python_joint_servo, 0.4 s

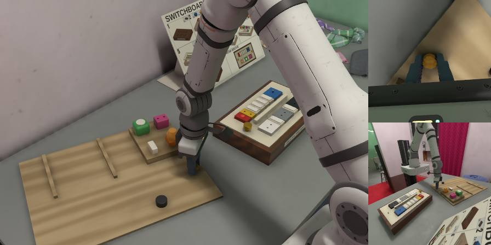R joints 7 45 116 -1 20 -35, 525 -55 27, 0 0 -100, -49 87 0, 25. Torso joints 554. Base. Camera -36 465 788, 59 -51 -62, -66 -75 -1
arm.servo_j([0.116, 0.781, 2.018, -0.014, 0.347, -0.614])
arm.gripper.move(0.025)
torso.move(0.554)
base.move(0.000, 0.000, 0.000)

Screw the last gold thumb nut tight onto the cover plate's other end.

arm.servo_j([0.122, 0.737, 2.028, -0.016, 0.378, -0.663])
arm.gripper.move(0.011)
